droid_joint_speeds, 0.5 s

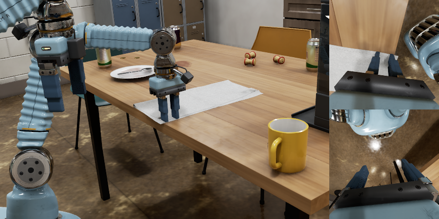R joints -60 18 -5 64 -11 114 51, 313 13 207, 0 0 -100, 0 100 0, 94. L joints 28 3 18 92 -21 82 124, 427 391 15, 0 0 -100, -74 -67 0, 27. Torso joints 239. Camera 680 -667 439, -23 91 -35, 97 21 -8

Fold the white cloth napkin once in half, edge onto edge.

[0.00, 0.00, 0.00, 0.00, 0.00, 0.00, 0.00, 0.00, -0.04, 0.09, 0.00, -0.43, 0.00, 0.27, 0.03, 0.40, 0.000]
